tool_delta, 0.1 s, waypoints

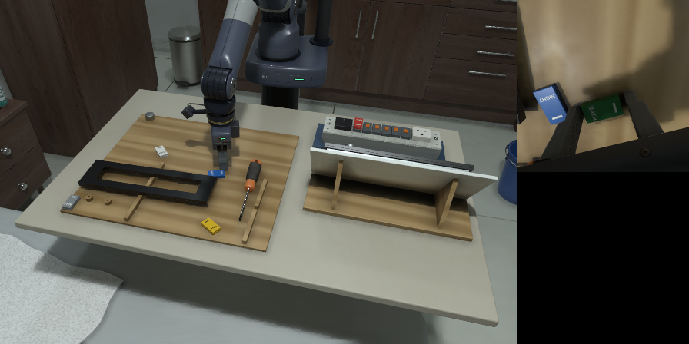R -90 693 876, 0 100 0, -9 0 100, 52. Base. Camera 715, 0 64 76, 100 0 0

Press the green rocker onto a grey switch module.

R500500500500500499460 B500500500
